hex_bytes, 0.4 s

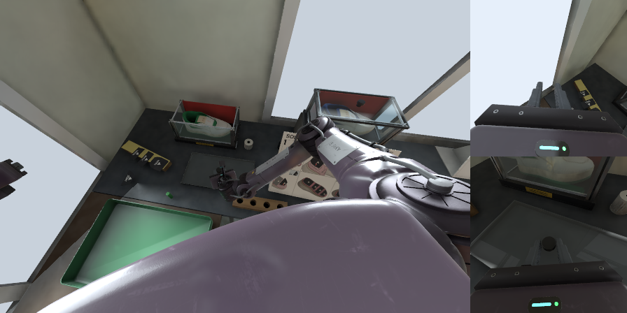R -77 737 371, -27 64 72, 94 0 35, 30. L -607 402 203, -53 58 62, 76 0 65, 24. Base. Camera 1626, 0 85 53, 100 0 0

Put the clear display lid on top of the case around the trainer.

8037FC7FC8027F2803FFF800800800800800800C76800800800
